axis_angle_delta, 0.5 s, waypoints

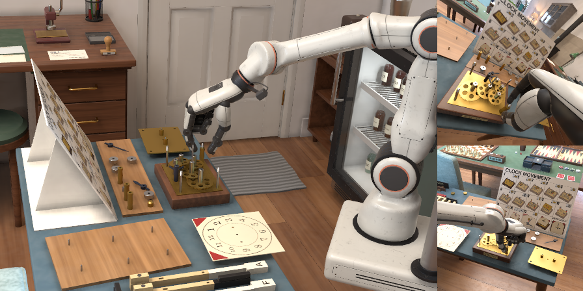R 561 48 84, 6 2 -100, 94 34 6, 11, tips 21 44 176, 22 90 178, 9 62 103, -14 57 92, -30 56 84. Base. Camera 70 1614 913, 25 -86 -45, -95 -31 7

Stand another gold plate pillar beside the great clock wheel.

position: 1.9 1.7 4.5; rotation: -0.33 0.94 -0.07 0.9; gripper: 1.3; thumb: 0.0 -0.2 0.0; index: -0.1 0.2 0.0; middle: 0.0 0.0 0.2; ring: 0.0 0.0 0.1; little: 0.0 0.0 0.0
base: 0.0 0.0 0.0
